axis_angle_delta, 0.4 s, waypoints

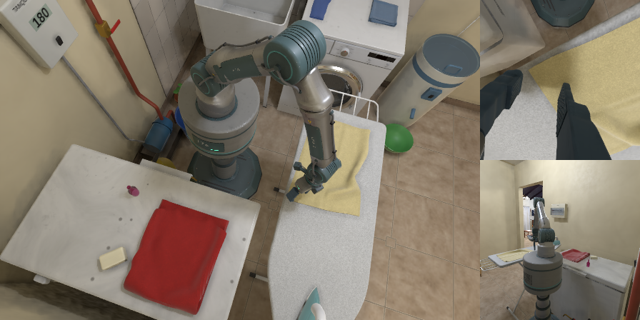R 248 441 85, 0 0 -100, -72 69 0, 55. Camera 620 270 1092, -38 -10 -92, -31 95 2

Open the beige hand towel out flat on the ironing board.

position: -8.7 7.4 8.0; rotation: 0.00 0.02 1.00 21.5; gripper: 7.1
